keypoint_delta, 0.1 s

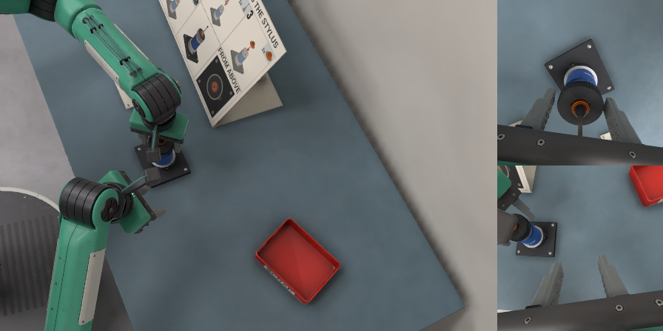R -73 1048 347, 41 86 31, 61 0 -80, 46. L -65 1125 510, 1 100 1, -98 1 22, 65. Camera 1232, 10 92 38, 99 -11 0

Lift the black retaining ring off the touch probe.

R500500500 L501500501518499536479501461
